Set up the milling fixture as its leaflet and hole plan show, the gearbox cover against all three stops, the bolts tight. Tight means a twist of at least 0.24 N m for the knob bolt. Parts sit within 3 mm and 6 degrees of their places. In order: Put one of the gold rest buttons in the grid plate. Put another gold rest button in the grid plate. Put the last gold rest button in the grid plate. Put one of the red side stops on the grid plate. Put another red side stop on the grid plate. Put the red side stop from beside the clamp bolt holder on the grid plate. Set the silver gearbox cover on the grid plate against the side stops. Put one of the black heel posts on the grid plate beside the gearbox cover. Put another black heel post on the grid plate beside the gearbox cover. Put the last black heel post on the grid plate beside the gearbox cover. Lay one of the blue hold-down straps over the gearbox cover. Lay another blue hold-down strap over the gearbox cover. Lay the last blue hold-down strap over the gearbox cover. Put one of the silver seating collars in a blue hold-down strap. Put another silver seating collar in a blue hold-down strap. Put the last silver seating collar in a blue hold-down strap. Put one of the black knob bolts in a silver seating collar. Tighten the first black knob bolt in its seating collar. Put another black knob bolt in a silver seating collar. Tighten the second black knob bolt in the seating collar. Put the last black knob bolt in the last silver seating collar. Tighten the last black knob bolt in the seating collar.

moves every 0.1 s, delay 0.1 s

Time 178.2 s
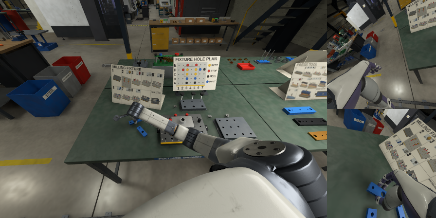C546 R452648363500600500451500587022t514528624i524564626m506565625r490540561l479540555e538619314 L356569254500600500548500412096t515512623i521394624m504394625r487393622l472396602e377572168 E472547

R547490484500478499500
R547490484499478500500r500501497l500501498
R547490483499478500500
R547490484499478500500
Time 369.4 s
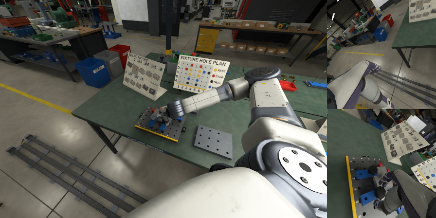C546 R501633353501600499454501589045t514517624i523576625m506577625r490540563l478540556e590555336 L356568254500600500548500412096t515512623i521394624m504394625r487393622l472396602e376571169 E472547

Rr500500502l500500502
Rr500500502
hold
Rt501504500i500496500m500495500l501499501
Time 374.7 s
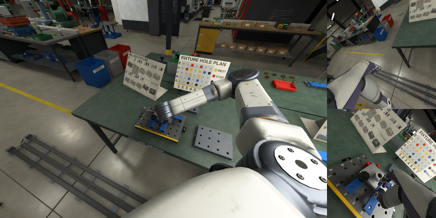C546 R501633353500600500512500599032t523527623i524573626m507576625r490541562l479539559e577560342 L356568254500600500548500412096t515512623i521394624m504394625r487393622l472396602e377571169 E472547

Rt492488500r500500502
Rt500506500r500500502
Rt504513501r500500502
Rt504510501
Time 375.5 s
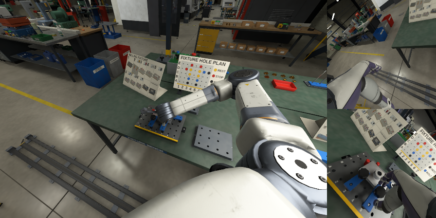C546 R501633353500600500512500599044t515517624i524576626m506577625r490541566l479539560e576560342 L356568254500600500548500412096t515512623i521394624m504394625r487393622l472396602e376571169 E472547

R500500500500467500500
R501500500500449500500
R501500500500441500500e548487476
R501499500500452501500
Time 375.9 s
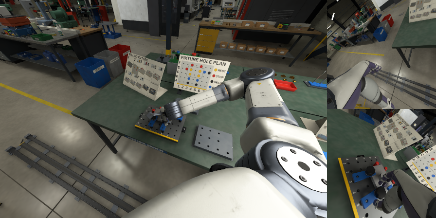C546 R501633353501600500467501595044t515517624i524576626m507577625r490540566l479539560e585557339 L356568254500600500548500412096t515512623i521394624m504394625r487393622l472396602e377571169 E472547

R500499500500473501500
R499500500500491501500
hold
hold
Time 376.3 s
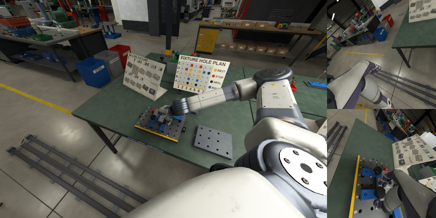C546 R501634353500600500438500578044t515517624i524576626m507577625r490540566l479539560e594554334 L356568254500600500548500412096t515512623i521394624m504394625r487393622l472396602e377571169 E472547

R501500500t500505500i500494500m500495500
hold
Ri500494500m500495500
Rt500504500i500494500m500495500
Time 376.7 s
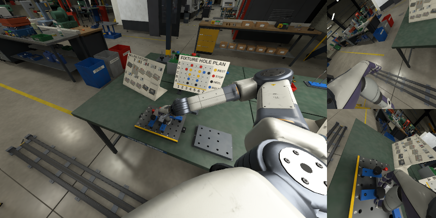C546 R501634353500600500438500578036t515521624i524571626m506572625r490540566l479539560e594555334 L356568254500600500548500412096t515512623i521394624m504394625r487393622l472396602e376571169 E472547

Rt500504500i500494500m500495500
Rt500504500i500494500m500495500
Rt500505499i499496499m500497499l500500499
Rt502519495i498491497m499491497r500500498l500500498
R500500500500501500500t503532488i498485494m499486493r500500497l501500497
R500500500500507500500t504536486i498482494m499483493
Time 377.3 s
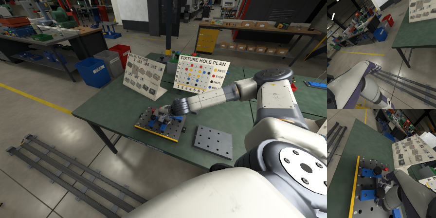C546 R501634353500600500438500578029t515524624i524566626m506568625r490540566l478539559e594555334 L356568254500600500548500412096t515512623i521394624m504394625r487393622l472396602e377571169 E472547

R500500500500514500500t504536486i497481494m499482493r500500497l501501497
R500499500500519500500i497482494r500500497
R501500501500520500500l500500498e487502508
R501500501500520500500t508535486m500481492r500500497l500500498
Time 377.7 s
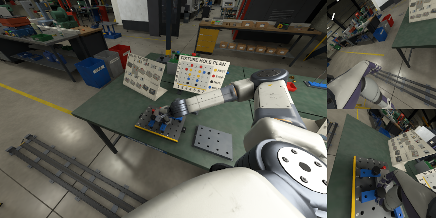C546 R501634353500600500450500587026t512525624i524564625m505568625r490540562l479540556e592556335 L356568254500600500548500412096t515512623i521394624m504394625r487393622l472396602e377571169 E472547

R501500501500520499500
R502500501500521499500t512535486r500501497l500501498
R502500501500520499500
R503500501500514500500t516535486l500501498
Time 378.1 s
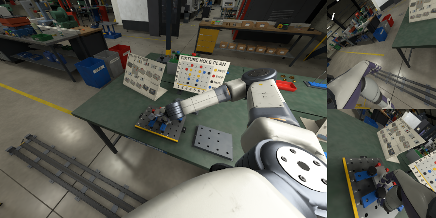C546 R501634353500600500473500596025t507526623i525563625m506569625r490540559l479540554e586557338 L356568254500600500548500412096t515512623i521394624m504394625r487393622l472396602e377571169 E472547

Rt518535486r499501498l500501498
hold
R503500500499502499500t520536486r500501499
hold
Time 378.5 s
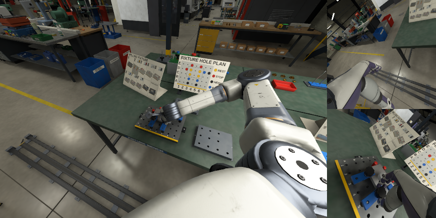C546 R501634353499600500483500599024t506526623i526562625m506569625r490541556l478542551e584558339 L356568254500600500548500412096t515512623i521394624m504394625r487393622l472396602e377571169 E472547

Rt521536485i495484494r500502500
hold
R502500500500505500500t522537484i495483493m499480491
R502500500500512500500
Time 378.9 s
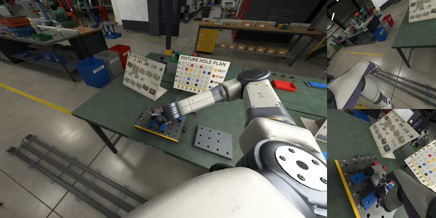C546 R501634353500600500484500599025t507526623i525563625m506569625r490543556l478542551e584558339 L356568254500600500548500412096t515512623i521394624m504394625r487393622l472396602e377571169 E472547

R502500500500514500500
Rt522537484
hold
hold
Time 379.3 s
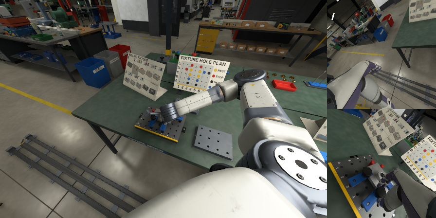C546 R501634353499600500495500600025t508526624i525564625m507569625r490543556l478542551e581559340 L356568254500600500548500412096t515512623i521394624m504394625r487393622l472396602e377571169 E472547

Rt514528491i497486495m498485494
Rt501510498i499495499m499494499
R504500498499502499500t486489503i501503501m501502501
Rt486481504i501507501m501506501
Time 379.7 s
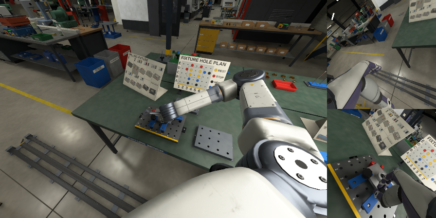C546 R500634353499600500496500600008t529541620i524560624m505566625r490543556l478542551e581559340 L356569254500600500548500412096t515512623i521394624m504394625r487393622l472396602e377571168 E472547

Rt487481503i501508501m501507500
Rt487480499i501518500m500515499r500498503l500498504
Rt494486499i500518499r500499503l500499503
Rt499493500i499513499m500505500r500498506l501498506
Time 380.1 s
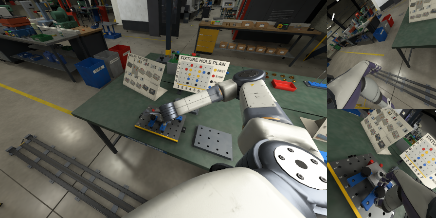C546 R501634353500600500498500600040t515519624i525571626m507576626r490543557l478541552e580559341 L356568254500600500548500412096t515512623i521394624m504394625r487393622l472396602e376571169 E472547

Rt502501501i498502500r500499503
Rt503503501i499497500r500500502l501499504
R500497500r500500502e498495501
R502487502i500498500l500500502
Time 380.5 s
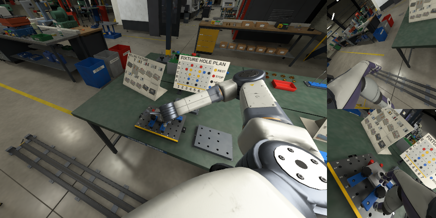C546 R501634353500600499498501600054t514512624i524582625m507581626r490541562l479539557e581559340 L356568254500600500548500412096t515512623i521394624m504394625r487393622l472396602e377571169 E472547

R505476505500498500500r500500502
R518475516500495500500r500500502
R532482527500491500500
R543491536500489500500
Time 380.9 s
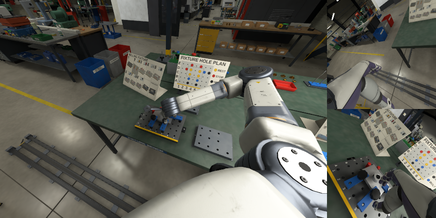C546 R505626357500600499493501600052t514513625i524580625m507581626r490541565l479539559e590554336 L356568254500600500548500412096t515512623i521394624m504394625r487393622l472396602e377571169 E472547

R546496539500488500500r500499501e547493468
R547500540500488500500e541494468
R546500540500488500500
R546500540501488500500
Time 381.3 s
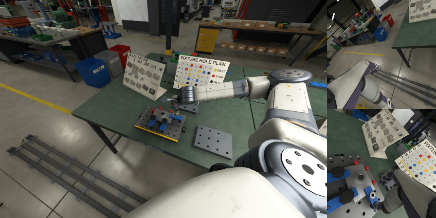C546 R519625370500600499480501598052t514513625i524580625m507581626r490540566l479539559e602553327 L356568254500600500548500412096t515512623i521394624m504394625r487393622l472396602e376571169 E472547

R546499540501488500500
R547500540501488500500
R546500539500488500500
R546500540500487500500
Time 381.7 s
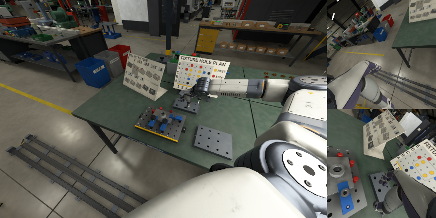C546 R539625387500600499463501593052t514513625i524580625m507581626r490540566l479539559e613553317 L356569254500600500548500412096t515512623i521394624m504394625r487393622l472396602e376571169 E472547

R546500540500487500500
R546500540501488500500
R546500539501488500500
R542501536501488500500
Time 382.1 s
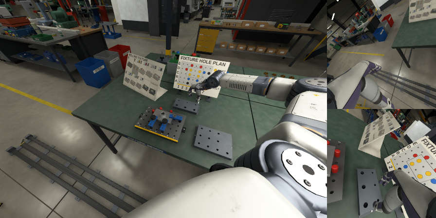C546 R554625401500600499450501587052t514513625i524580625m507581626r490540566l479539559e613553317 L356569254500600500548500412096t515512623i521394624m504394625r487393622l472396602e377571169 E472547

R537503532500489500500e487501515
R525508522500493500500e488501513
R513511512501496500500
R505510504
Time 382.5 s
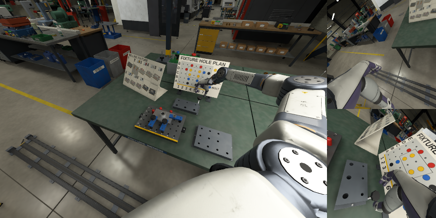C546 R568626413500600499439501579052t514513625i524580625m507581626r490540566l479539559e609554322 L356569254500600500548500412096t515512623i521394624m504394625r487393622l472396602e376571169 E472547

hold
hold
hold
hold
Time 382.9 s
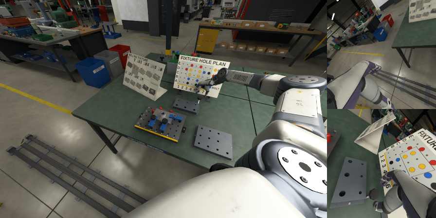C546 R569628414500600500438500578052t514513625i524580625m507581626r490540566l479539559e608555323 L356568254500600500548500412096t515512623i521394624m504394625r487393622l472396602e376571169 E472547

R499511500
R499521499
R500527499
R500522500
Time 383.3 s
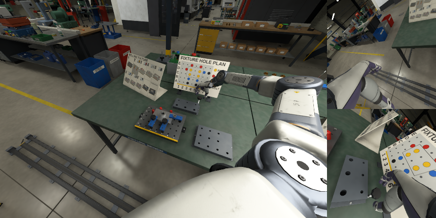C546 R569635414500600500438500578052t514513625i524580625m507581626r490540566l479539559e607556324 L356568254500600500548500412096t515512623i521394624m504394625r487393622l472396602e377571169 E472547

R500514500
hold
hold
hold
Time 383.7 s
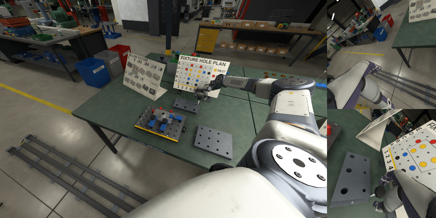C546 R569638414500600500438500578052t514513625i524580625m507581626r490540566l479539559e606558324 L356568254500600500548500412096t515512623i521394624m504394625r487393622l472396602e377571169 E472547

hold
Rt501506500i500494500m500494500
Rt501512500i500488500m500488500
Rt500512500i500488500m500488500
Rt500507500i500493500m500496500
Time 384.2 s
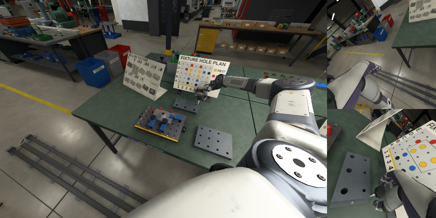C546 R569638414500600500438500578042t515518625i524575625m507575626r490540566l479539559e606558324 L356568254500600500548500412096t515512623i521394624m504394625r487393622l472396602e376571169 E472547

Rt500509498i499496499m500495498r500500499l500500499
Rt502521494i499490498m499490496r500500497l500500498
Rt504533487i498484495m499483493l501500497
Rt504533486i498482494m499483493r500500497
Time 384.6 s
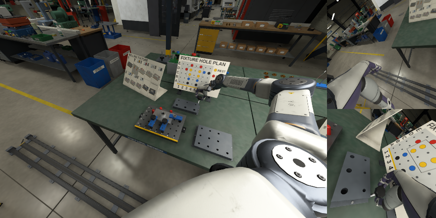C546 R569638414500600500438500578029t515525624i524569625m506569625r490540565l478539559e606558324 L356568254500600500548500412096t515512623i521394624m504394625r487393622l472396602e377571169 E472547

Rt504534487i497480494m499481493r500500497l501501497
hold
Ri497481494r500500497l500500498
Rt503531488i498483494m500485494r500500497l500500498
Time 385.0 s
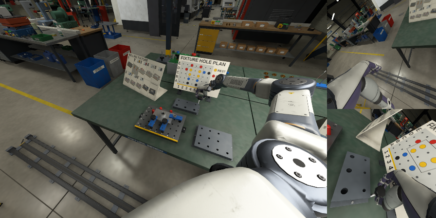C546 R569638414500600500438500578026t515526624i524568625m505568625r490540561l479540555e606558324 L356568254500600500548500412096t515512623i521394624m504394625r487393622l472396602e377571169 E472547

R500497500t502526491i499487496m501487495l500500498
R499486499t501522493i499488497m501489496r500501498l500501498
R495474496500499500500t501520494i499489497m501490497r500501498l500501498
R482469485500496500500t501519495i498490497m500491497
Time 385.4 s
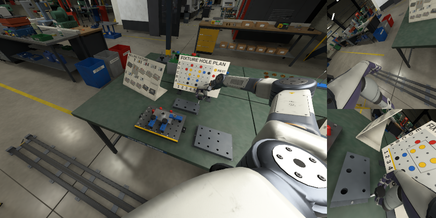C546 R569637414500600500438500578027t515526624i524567625m506568625r490540558l479540553e606557324 L356568254500600500548500412096t515512623i521394624m504394625r487393622l472396602e376571169 E472547

R468472473500494499500t501517495i498491497m500491497r499501499l500501499
R458479464499492500500i498491498
R455484461500491500500t502521494i498490497m499490496r499502499
R454487460499491500500t503526491i498487496m499487495
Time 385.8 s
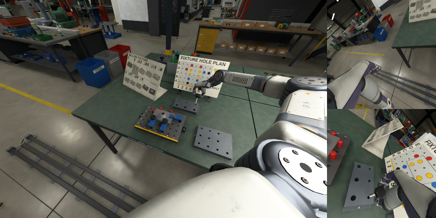C546 R559626405501600500433500574028t515525624i524567625m507568625r490541557l478541551e611554319 L356568254500600500548500412096t515512623i521394624m504394625r487393622l472396602e376571169 E472547

R454487460500491500500t503529490i498485495m499486494
R454487460499491500500t503531489i498484495m500485494e502495497 Le500501500
R454487460500491501500t503532488e500495500
R453487460499491501500
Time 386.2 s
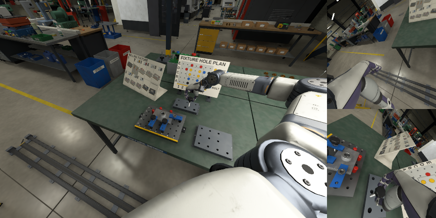C546 R542621390501600500425501566027t515525624i524567625m506568625r490543556l478541551e614553316 L356568254500600500548500412096t515512623i521394624m504394625r487393622l472396602e376571169 E472547

R454488461499491500500t503530489
R457488464499492500500t503529490i498485496m499486495
R462491467500492500500t503528491i498486496
R474499477t503526491m500487495
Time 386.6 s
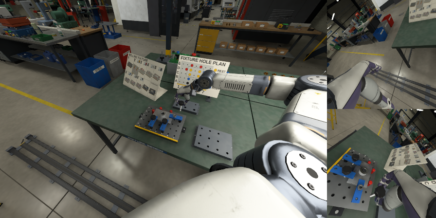C546 R523616373501600500417501556027t515526624i524567625m506568625r490543556l478541551e612551319 L356569254500600500548500412096t515512623i521394624m504394625r487393622l472396602e377571169 E472547

R486508488500497500500t502524492i498487496m500488496
R495509496t502522493i498488496m500489496
Rt502522494i498488497
R501501500499500501500
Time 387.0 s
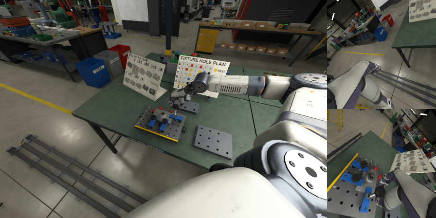C546 R518618368501600500415501552027t515525624i524567625m506568625r490543556l478541551e610552320 L356569254500600500548500412096t515512623i521394624m504394625r487393622l472396602e377571169 E472547

Rt502523493
R500500500
Rt502522494
hold
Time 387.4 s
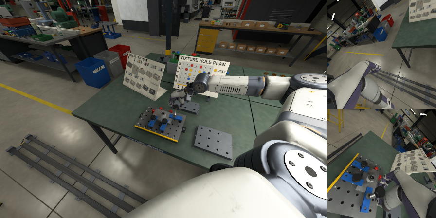C546 R518618368500600499415500552027t515525624i523567625m506568625r490543556l478541551e611552320 L356569254500600500548500412096t515512623i521394624m504394625r487393622l472396602e377571169 E472547

Rt502523493
hold
R500500499
R500500498500500501500
R500501498
R500501498500500502500
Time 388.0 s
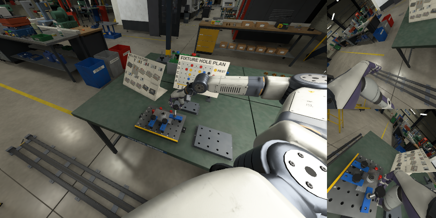C546 R518618368500600499415500552027t515525624i523567625m506568625r490543556l478541551e611552320 L356569254500600500548500412096t515512623i521394624m504394625r487393622l472396602e377571169 E472547

R500502498
R500503498
R500505499
R500506500
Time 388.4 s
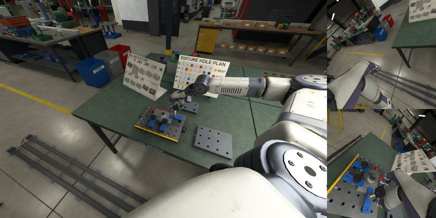C546 R518619367498600499415499552027t515525624i523567625m506568625r490543556l478541551e611552319 L356569254500600500548500412096t515512623i521394624m504394625r487393622l472396602e376571169 E472547

R500509501
R500512501
R500516501
R500518501e497500505
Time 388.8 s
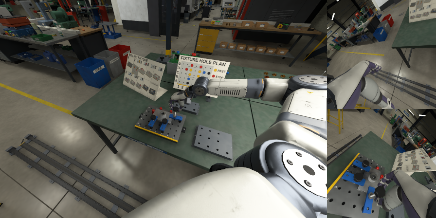C546 R518622367498600499415499552027t515525624i523567625m506568625r490543556l478541551e611553320 L356569254500600500548500412096t515512623i521394624m504394625r487393622l472396602e377571169 E472547

R500519501e496500505
R500517501
R500514501
R500509500
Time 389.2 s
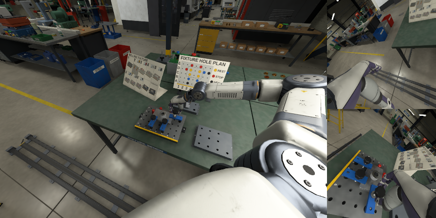C546 R518629368498600499415499552027t515525624i523567625m506568625r490543556l478541551e609553322 L356569254500600500548500412096t515512623i521394624m504394625r487393622l472396602e377571169 E472547

R501506500
R501504500
R500503500
hold
